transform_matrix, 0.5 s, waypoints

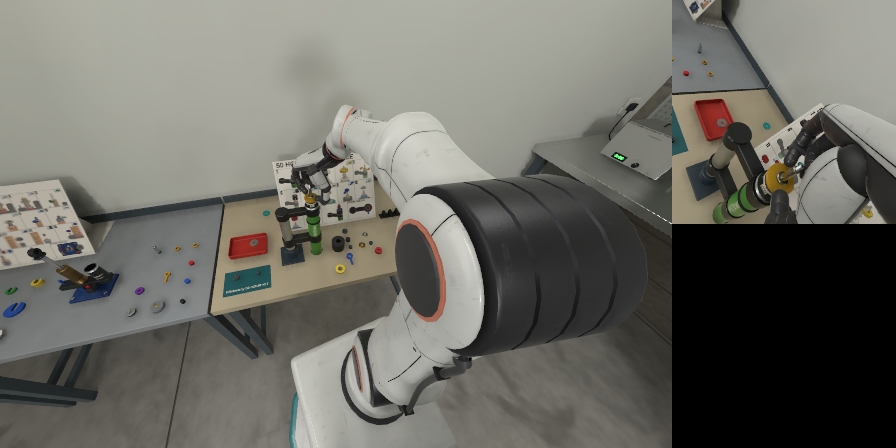R 553 -16 1043, 0 1 -100, 91 41 0, 19, tips 23 37 154, 25 93 155, 9 62 97, -14 58 87, -31 57 78. Base. Head -23 48. Camera 13 125 1521, 62 -26 -74, -39 -92 0
matrix: -0.413 0.911 0.000 0.553 0.911 0.413 0.009 -0.016 0.009 0.003 -1.000 1.043; gripper: 0.019; thumb: 0.023 0.037 0.154; index: 0.025 0.093 0.155; middle: 0.009 0.062 0.097; ring: -0.014 0.058 0.087; little: -0.031 0.057 0.078
base: 0.000 0.000 0.000
head: -0.398 0.830

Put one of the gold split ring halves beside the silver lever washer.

matrix: -0.052 0.999 0.009 0.551 0.999 0.052 0.002 -0.016 0.002 0.009 -1.000 1.043; gripper: 0.004; thumb: 0.024 0.041 0.154; index: 0.025 0.091 0.155; middle: 0.009 0.062 0.096; ring: -0.015 0.059 0.085; little: -0.030 0.057 0.078
